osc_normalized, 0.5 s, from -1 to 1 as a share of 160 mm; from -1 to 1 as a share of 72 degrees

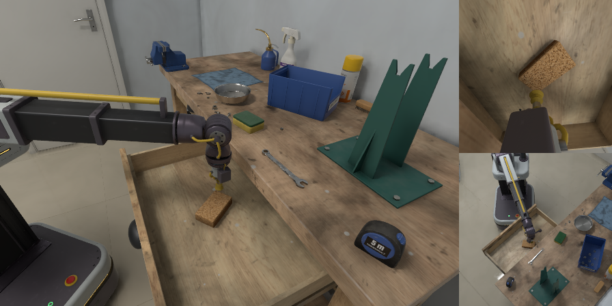R 802 247 794, 0 0 -100, -65 -76 0, 40. Camera 1000 -251 1302, -26 77 -58, 95 32 1

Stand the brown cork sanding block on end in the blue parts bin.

[0.001, 0.001, -0.219, 0.000, 0.000, 0.000, 1.00]
